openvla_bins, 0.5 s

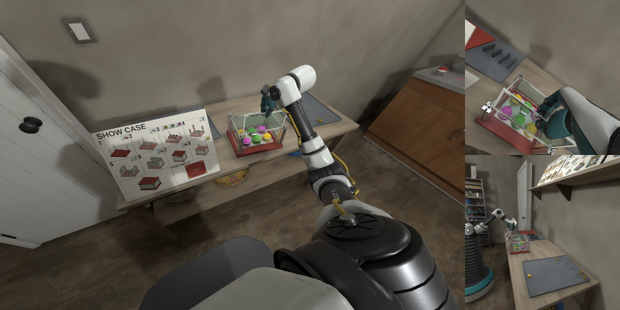R 148 -181 683, -4 62 79, -33 -75 57, 0, tips 15 39 124, 24 54 125, 6 53 125, -10 41 59, -22 41 53. Base. Camera 637, 1 -65 -76

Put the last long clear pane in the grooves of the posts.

130 131 131 128 127 127 0 128 128 128 128 128 128 128 128 128 128 128 128 128 128 128 128 128 128
